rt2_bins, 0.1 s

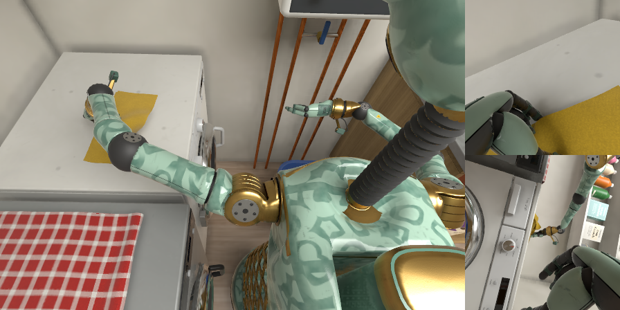R 468 9 859, 64 64 -42, -52 77 38, 28, tips 13 11 104, 13 68 106, 5 37 62. L 395 594 868, 42 -14 -90, 4 -98 17, 29, tips 12 -11 105, 13 -68 106, 5 -37 62. Camera -115 217 1439, 56 -1 -83, 1 -100 2

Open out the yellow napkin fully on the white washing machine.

0 128 128 128 128 128 128 164 128 128 128 128 128 128 128 128 128 127 129 133 130 129 126 163 128 128 128 128 128 128 128 128 128
